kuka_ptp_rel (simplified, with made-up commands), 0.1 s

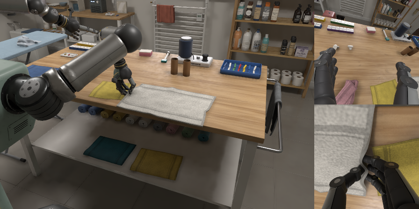R joints -61 146 61 96 -77 12 52, 590 -250 873, 13 -13 -98, -9 99 -14, 2, tips 0 -11 145, 23 1 145, 0 9 148, -23 -2 146. L joints 138 24 -124 96 -42 -8 -105, 738 75 1110, 81 -20 -55, -10 -97 20, 126, tips 0 76 145, 23 -74 147, 0 -74 147, -23 -74 147. Torso joints 582. Camera -398 -818 1466, 80 32 -51, 37 -93 -1

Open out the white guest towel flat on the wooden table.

R: PTP_REL {A1 -1.56, A2 -0.27, A3 2.57, A4 -0.40, A5 -1.87, A6 -1.07, A7 -0.25}
R: GRIP(0.0)
R: SET_thumb({thumb_x 0.0, thumb_y -6.0, thumb_z 0.9})
R: SET_index({index_x 0.0, index_y 5.6, index_z 1.3})
R: SET_middle({middle_x 0.0, middle_y 5.6, middle_z 0.7})
R: SET_ring({ring_x 0.0, ring_y 6.5, ring_z 0.7})
L: PTP_REL {A1 -0.06, A2 -0.03, A3 -0.02, A4 0.00, A5 0.03, A6 -0.06, A7 0.01}
